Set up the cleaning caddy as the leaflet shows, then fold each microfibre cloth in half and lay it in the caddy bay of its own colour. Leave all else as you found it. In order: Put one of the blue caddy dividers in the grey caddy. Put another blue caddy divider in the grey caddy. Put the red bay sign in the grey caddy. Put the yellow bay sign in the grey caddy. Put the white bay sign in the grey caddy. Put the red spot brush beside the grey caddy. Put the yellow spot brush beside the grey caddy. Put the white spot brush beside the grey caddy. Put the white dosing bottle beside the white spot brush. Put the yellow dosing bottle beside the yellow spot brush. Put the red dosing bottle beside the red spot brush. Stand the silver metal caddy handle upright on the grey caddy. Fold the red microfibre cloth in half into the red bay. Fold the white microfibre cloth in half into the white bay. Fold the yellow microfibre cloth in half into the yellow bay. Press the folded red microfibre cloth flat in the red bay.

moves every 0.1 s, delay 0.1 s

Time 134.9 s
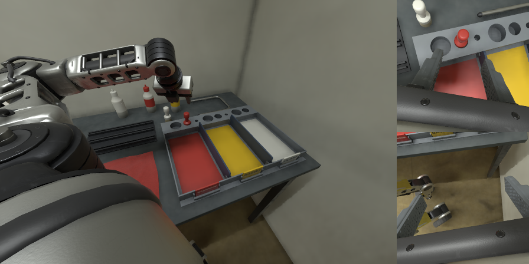C542 R587551268475584549589500546110e615537177 L481568367506581559599500490054e408535324 E542542

R500479500e500479500 L500479500e500479500
R500479500e500479500 L500480500e500479500
R500479500e500479500 L500480500e500479500
R500480500e500479500 L500480500e500479500
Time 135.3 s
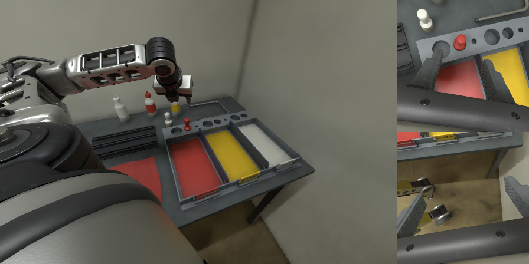C542 R587551268475584549589500546110e615537177 L482568367506581559599500490054e408535324 E542542

R500480500e500480500 L500479500e500479500
R500482500e500480499 L500482500e500479500
R500487500e499482497 L500487500e499481499
R500494500 L500494500e499489499
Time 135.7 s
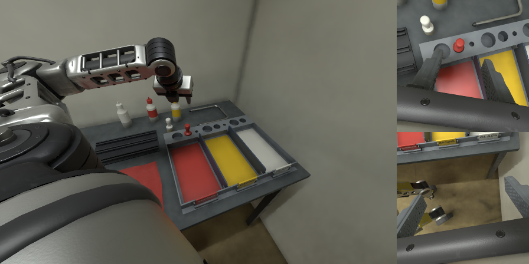C542 R587551268475584549589500546110e615537177 L482569367506581559599500490054e408535324 E542542

L500498500
hold
hold
hold
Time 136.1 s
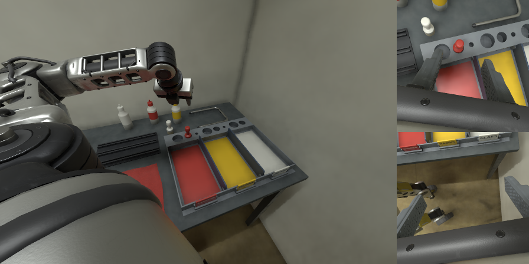C542 R587553268475584549589500546110e615537177 L481570367506581559599500490054e408536323 E542542

hold
B500500495
B500500483
B500500469
R501500499 L501500500 B500500455
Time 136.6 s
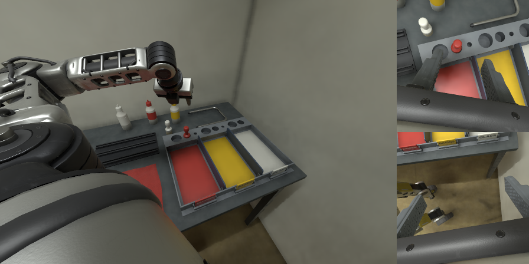C542 R587553268475584549589500546110e614537175 L482570367506581559599500490054e409536324 E542542

L502500500 B500500444
R500500499 B500500435
B500500429
R500499499 B500500426
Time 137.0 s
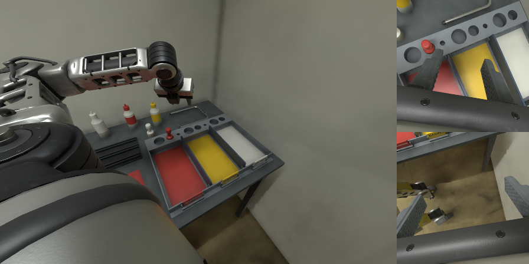C542 R587553267475584549589500546110e615537176 L482570367506581559599500490054e408536324 E542542

B500500426
B500500428
R500500500 B500500432
B500500440
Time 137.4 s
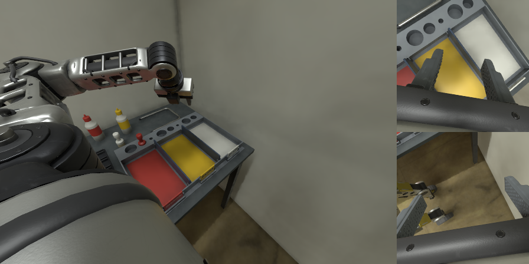C542 R587553267475584549589500546110e613537173 L482570367506581559599500490054e411536326 E542542

B500500451
B500500463
R499500501 L499500500 B500500476
hold
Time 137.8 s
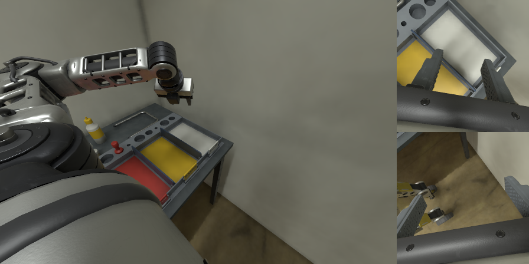C542 R587553267475584549589500546110e615537176 L482570367506581559599500490054e408536324 E542542

L498500500 B495500499
R500500501 B486500501
B475500500
B466500500
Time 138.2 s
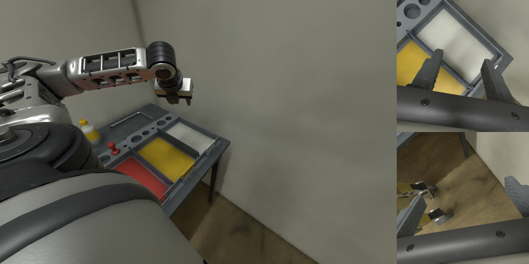C542 R587553267475584549589500546110e614537176 L481570367506581559599500490054e407536323 E542542

B457500500
B449500500
B443500500
B438500500
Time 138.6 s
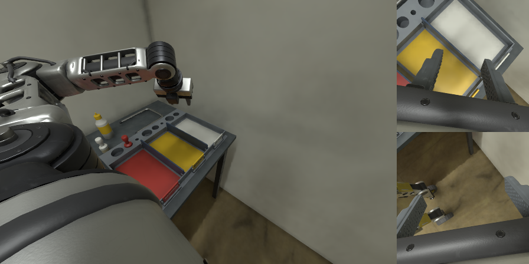C542 R587553267475584549589500546110e614537176 L481570367506581559599500490054e407536323 E542542

B434500500
B431500500
B431500500
B432500500
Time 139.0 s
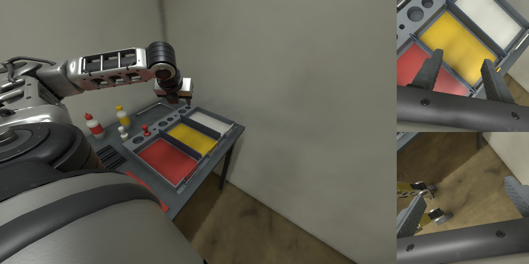C542 R587553267475584549589500546110e615537177 L481570367506581559599500490054e407536323 E542542

B434500500
B438500500
B443500500
B450500500
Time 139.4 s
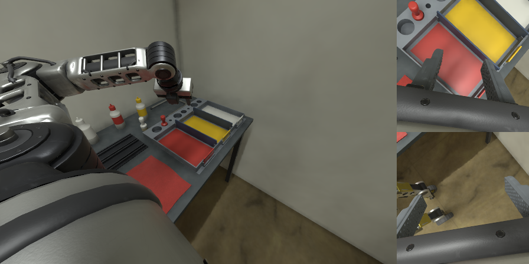C542 R587553267475584549589500546110e613537174 L481570367506581559599500490054e405536321 E542542

B458500500
B466500500
B475500500
B485500500
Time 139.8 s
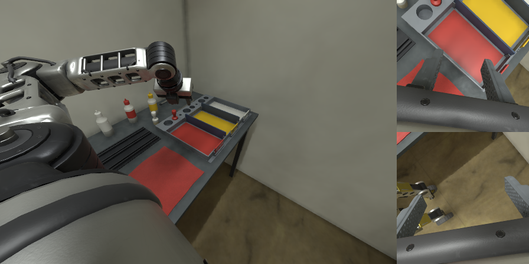C542 R587553267475584549589500546110e615537177 L482570367506581559599500490054e408536324 E542542

hold
hold
B500500500
B493500501
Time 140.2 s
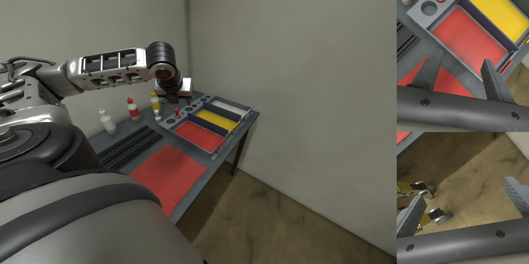C542 R587553267475584549589500546110e615537177 L481570367506581559599500490054e407536323 E542542

B479500502
B464500503
B455500503
B457500503
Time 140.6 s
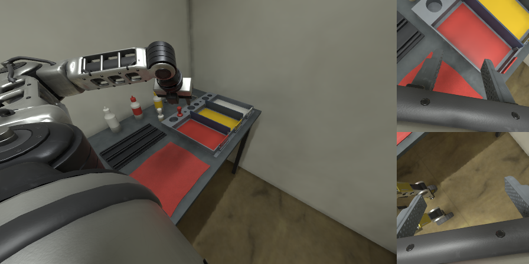C542 R587553267475584548589500546110e614537176 L481570367506581559599500490054e407536323 E542542

B468500502
B485500501
hold
B501500500
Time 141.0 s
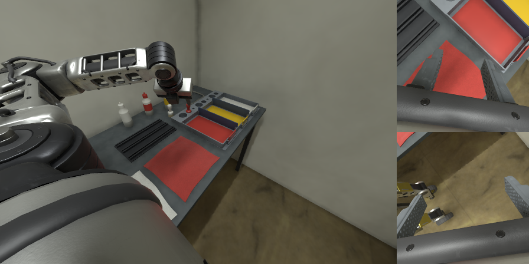C542 R587553268475584549589500546110e615537177 L482570367506580559599500490054e408536324 E542542

B499500500
B497500501
B496500501
B495500500
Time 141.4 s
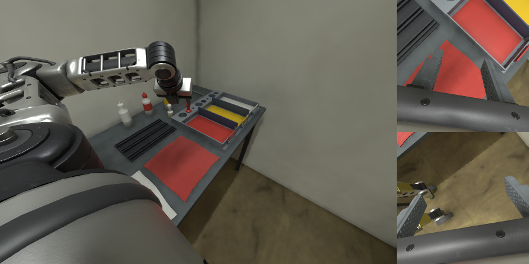C542 R587553268475584549589500546110e615537177 L481570367506581559599500490054e408536324 E542542

B494500500
B493500501
B492500501
B492500500
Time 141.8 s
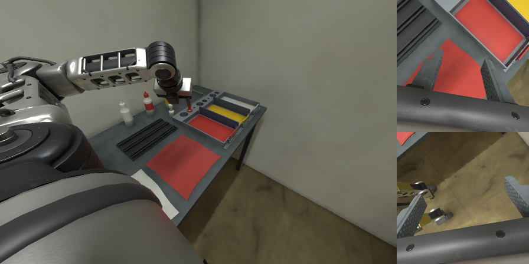C542 R587553268475584549589500546110e615537177 L481570367506581559599500490054e408536323 E542542

B491500500
B491500501
B490500501
B490500501
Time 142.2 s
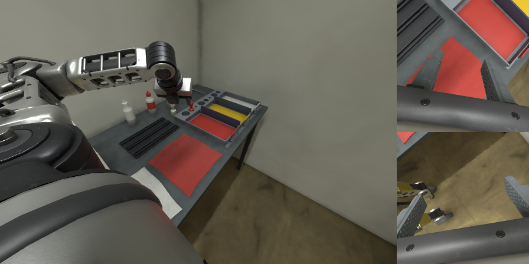C542 R587553268475584549589500546110e615537177 L481570367506581559599500490054e408536323 E542542

B490500501
B490500501
B489500501
B489500501
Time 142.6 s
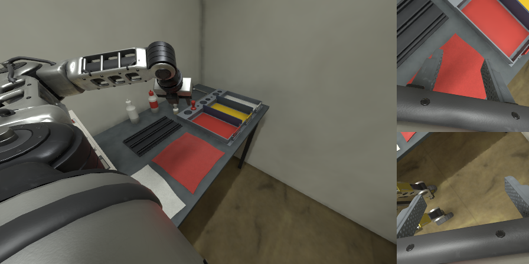C542 R587553267475584549589500546110e615537177 L481570367506581559599500490054e408536323 E542542

B489500501
B489500501
B489500501
B490500501
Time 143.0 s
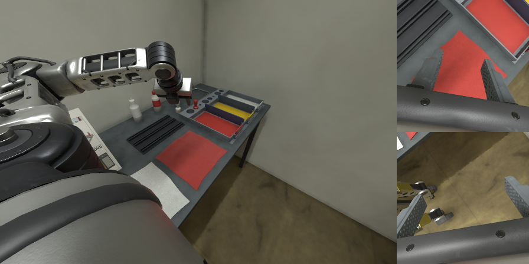C542 R587553267475584549589500546110e615537177 L481570367506581559599500490054e408536323 E542542

B490500500
B490500500
B491500501
B492500501
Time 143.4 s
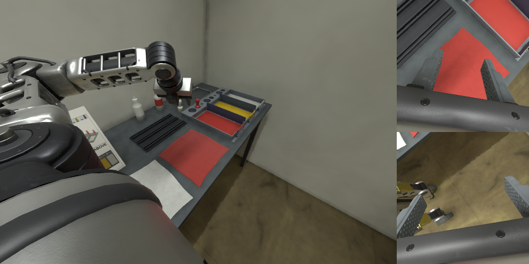C542 R587553267475584549589500546110e615537177 L481570367506581559599500490054e407536323 E542542

B492500501
B492500501
B493500501
B494500500
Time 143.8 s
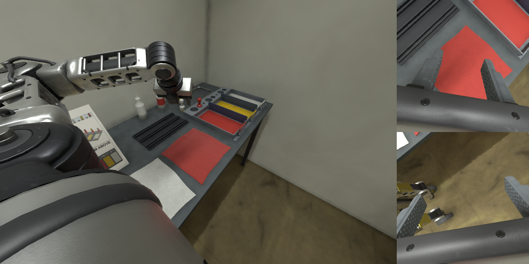C542 R587553267475584549589500546110e615537177 L481570367506581559599500490054e408536323 E542542

B495500500
B496500500
B497500500
hold
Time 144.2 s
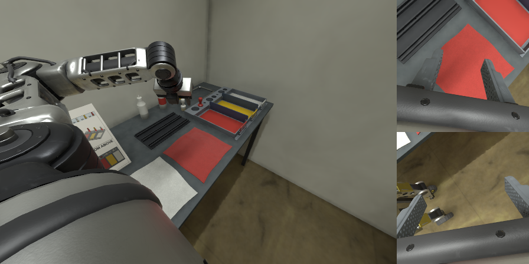C542 R587553267475584549589500546110e615537177 L481570367506581559599500490054e408536323 E542542

B499500500
hold
hold
hold
hold
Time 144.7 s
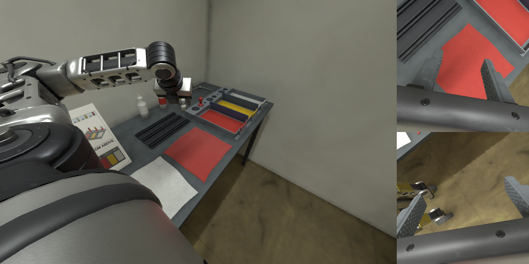C542 R587553267475584549589500546110e615537177 L481570367506581559599500490054e408536323 E542542

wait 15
B500500503
B500500515
B500500533
R499500501 L498500500 B500500549
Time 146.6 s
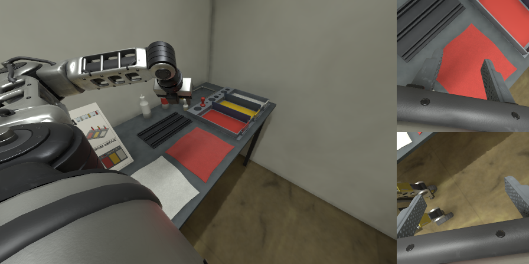C542 R587553268475584549589500546110e614537175 L481570367506581559599500490054e409536325 E542542

B500500558
L499500500 B500500557
R500500500 B500500548
B500500532
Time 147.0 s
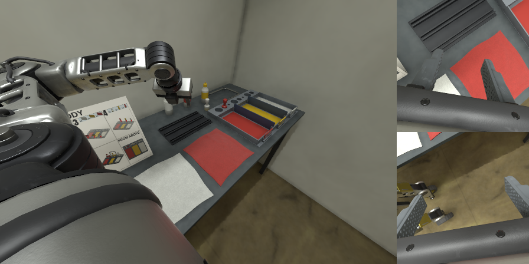C542 R587553268475584549589500546110e614537175 L481570367506581559599500490054e409536324 E542542

L501500500 B500500513
R501500499 L502500500
hold
hold
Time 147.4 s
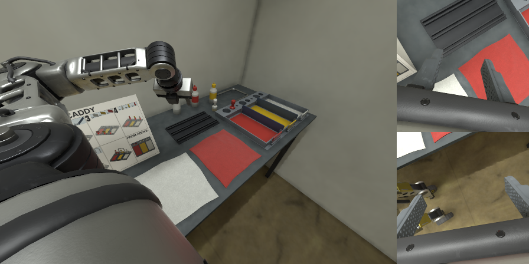C542 R587553268475584549589500546110e615537177 L481570367506581559599500490054e407536323 E542542

hold
L491499498498501501500
L481497497496503503500
L470494495494505505500
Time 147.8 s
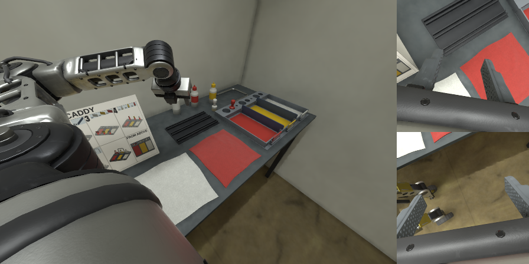C542 R587553268475584549589500546110e615537177 L480570367506581558599501489054e406535322 E542542

L463493494493506507500
L458494493492507508500
L456494493492507508500
L455494493491507507500
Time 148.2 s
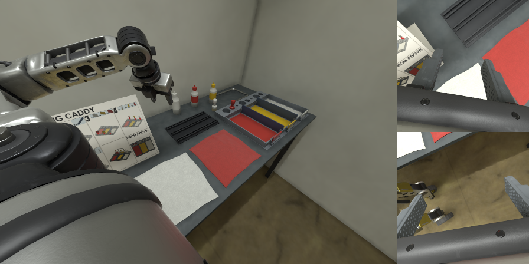C542 R587553268475584549589500546110e615537177 L463567364502588548597509479054e398534312 E542542

L455493494491507507500
L456494493492506508500e489502478
L456494492492506508503e491503479
L456494492491507508500
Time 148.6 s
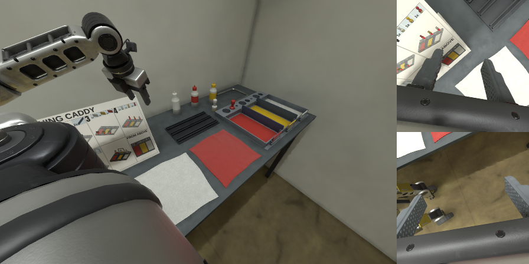C542 R587553268475584549589500546110e615537177 L444565360497593536593516468054e391535300 E542542

L456494492491507508495
L457494493492507508500e494491481
L457494495492506508500e495482481
L457495496492506508500e497476481
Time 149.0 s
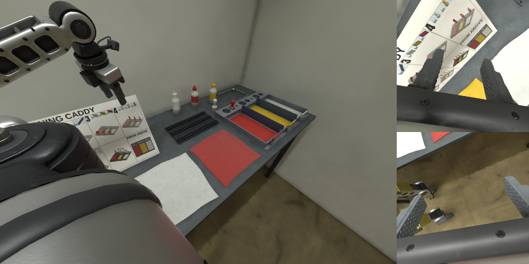C542 R587553268475584549589500546110e615537177 L425562357489596525587521456052e388533291 E542542

L456496497492507507500e499480485
L456496499494506505500
L457498500497505503500
L457501502499504501500
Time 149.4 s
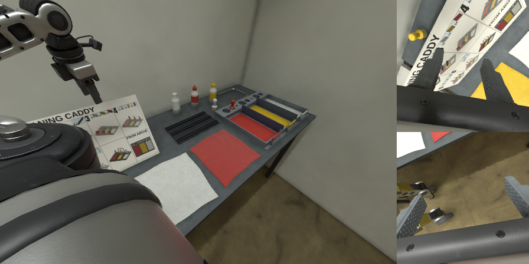C542 R587553268475584549589500546110e615537177 L406560356483597516581523446052e387525284 E542542

L456502504499504501500
L457503506499504501500
L458503507499504501500
L459502507499505501500
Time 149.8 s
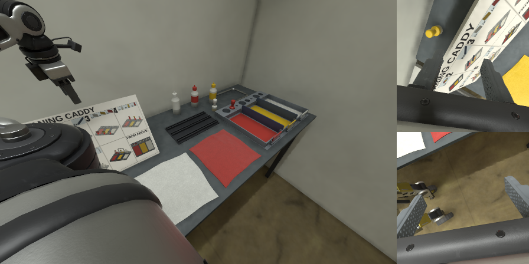C542 R587553268475584549589500546110e615537177 L388561358484597516577522441052e387525280 E542542

L459501506499505501500
L459501506500504500500
L459501506500504500500
L459501507499504501500
